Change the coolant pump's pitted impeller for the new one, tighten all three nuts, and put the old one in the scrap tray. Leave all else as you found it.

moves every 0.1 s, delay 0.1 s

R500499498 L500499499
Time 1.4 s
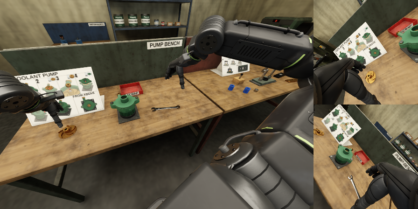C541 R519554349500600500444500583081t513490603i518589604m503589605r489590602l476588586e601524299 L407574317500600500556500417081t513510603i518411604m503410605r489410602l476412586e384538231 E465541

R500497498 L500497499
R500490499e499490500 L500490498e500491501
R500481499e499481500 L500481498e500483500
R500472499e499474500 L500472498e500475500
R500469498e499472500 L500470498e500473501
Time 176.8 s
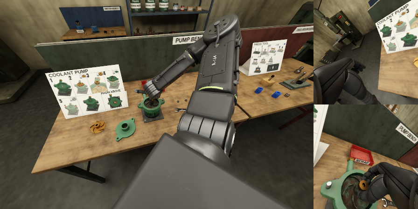C547 R493614365484599504527500596023t512520604i520556605m505555605r492534555l482533550e552524342 L381571280500600500582500442081t513510603i518411604m503410605r489410602l476412586e390536191 E444548

R499499500500470497500e502478490
R499498501501451495500i499493498m500495498l501500498
R499498500501439494500t501512497r500500498l501501498e504469483
R498498500502435493500t502514497i499493498r500500498
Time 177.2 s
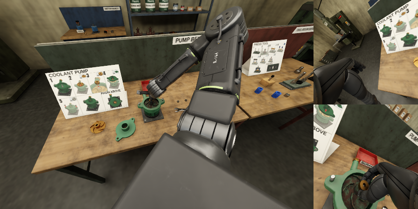C547 R492615365486599500499500600020t512522604i520554605m505554604r492534553l482533548e553519339 L381571280500600500582500442081t513510603i518411604m503410605r489410602l476412586e390536191 E444548

R498498499504434493500t502516496i499493498m500495498r500500498l500500498
R498498498505433494500r500500498l500500498
R499498497506433495500r500500498
R499498497507433496500t503516496r500500498l500500498
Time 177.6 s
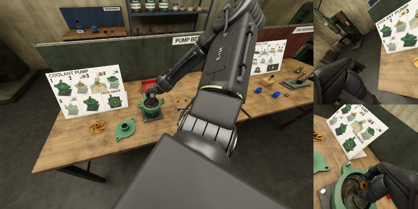C547 R491615365497600497423500564020t511521604i519553605m505554604r492534550l482533545e555513335 L381572280500600500582500442081t513510603i518411604m503410605r489410602l476412586e390536191 E444548

R499498497507434498500
R500499496507434499500e508524509
R500499496507434501500m500496499r500501499l500501499e506529512
R501499496507433502500
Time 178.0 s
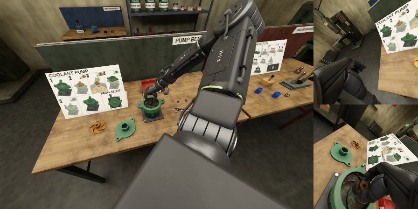C547 R491614364500600503400500501020t513521604i519553605m505553604r492533549l482533544e557517336 L381572280500600500582500442081t513510603i518411604m503410605r489410602l476412586e390536191 E444548

R502499497507433503500
R502499497506434505500
R502499498504434506500t500516495r499501499l500501500
R502499498503444505500
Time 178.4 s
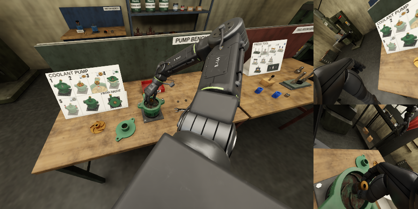C548 R492615363492599509429501430020t513521604i519553605m505553605r492534548l482534543e557527341 L381572280500600500582500442081t513510603i518411604m503410605r489410602l476412586e390536191 E444548

R501499498501464504500
R500499498501483502500t500509498i500496499m500498499
R499499497500495501500t501500500i500499500m500499500r501500500l500499500
Rt501499500i500501500m500501500
